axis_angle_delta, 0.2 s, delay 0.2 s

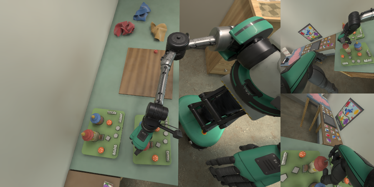R 651 10 165, -1 1 -100, 86 50 0, 24, tips 16 20 106, 16 75 107, 6 44 73, -10 40 65, -21 39 59. L 439 153 361, 0 0 -100, -100 0 0, 96, tips 15 12 123, 21 -106 124, 4 -106 125, -13 -107 122, -28 -104 102. Base. Camera 655 30 797, -12 -37 -92, -92 39 -3

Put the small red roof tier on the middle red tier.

right position: -4.7 -7.5 2.6; rotation: 0.01 -0.07 -1.00 3.3; gripper: 2.4; thumb: 0.0 -0.1 0.0; index: 0.0 -0.1 0.1; middle: 0.0 0.0 0.1; ring: 0.0 0.0 0.1; little: 0.0 0.1 0.0
left position: 0.0 0.0 0.0
base: 0.0 0.0 0.0
